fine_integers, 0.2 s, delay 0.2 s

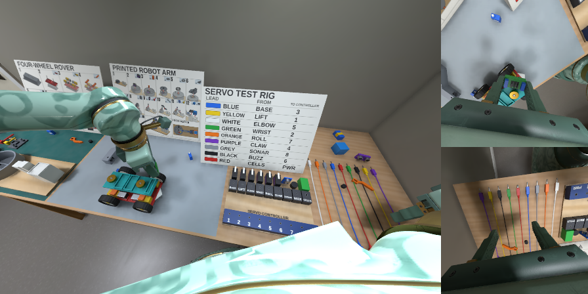R 103 -504 145, 0 0 -100, 30 95 0, 71. L 405 128 148, 1 -1 -100, -98 -22 0, 43. Base. Camera 132 -18 537, 60 -15 -78, -24 -97 0
10278,-50399,14461,4769,31020,45,7105,40518,12819,14808,24540,-19610,131,4284,0,0,0

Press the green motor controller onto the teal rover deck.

10274,-50407,14462,4769,31023,34,7105,39497,20032,13981,17826,-25798,-51,3375,0,-1,0
